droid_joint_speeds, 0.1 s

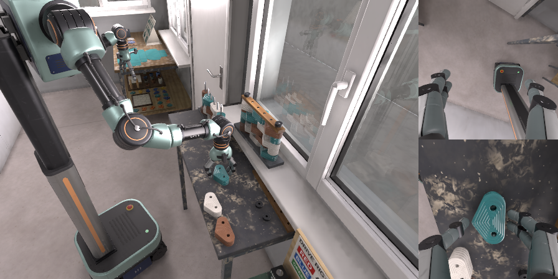R joints -3 41 78 42 -78 14, 388 -514 31, 0 0 -100, 92 -38 0, 67, tips 0 -43 145, 12 41 146, -12 42 147. L joints 5 23 112 25 -115 99, 424 326 177, 0 0 -100, 0 -100 0, 126, tips 0 75 145, 12 -74 147, -12 -74 147. Torso joints 945. Base. Camera -112 -1030 782, 51 59 -62, 76 -65 0

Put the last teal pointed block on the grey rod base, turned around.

[0.00, -0.01, -0.01, -0.01, 0.00, 0.00, 0.46, 0.000, 0.000, 0.000, 0.000, 0.000, 0.000, 0.000, 0.000, 0.000, 0.00, 0.00, 0.00, 0.00, 0.00, 0.00, 0.00, 0.000, 0.000, 0.000, 0.000, 0.000, 0.000, 0.000, 0.000, 0.000, 0.000, 0.000, 0.000, 0.00]
